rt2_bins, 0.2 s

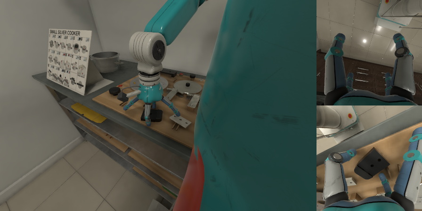R 284 -311 29, 0 0 -100, 36 -93 0, 77, tips 0 -46 123, 98 0 106, 0 45 123, -95 0 109. L 299 298 170, 0 0 -100, -50 -87 0, 126, tips 0 73 123, 73 0 123, 0 -73 123, -73 0 123. Base. Head -60 38. Camera 119 -75 292, 39 -68 -62, -87 -50 0

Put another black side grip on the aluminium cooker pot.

0 130 127 125 128 128 128 98 128 128 128 128 128 128 128 128 128 128 128 128 128 128 128 128 128 128 0 128 128 128 128 128 128 128 128 128 128 128 128 128 128 128 128 128
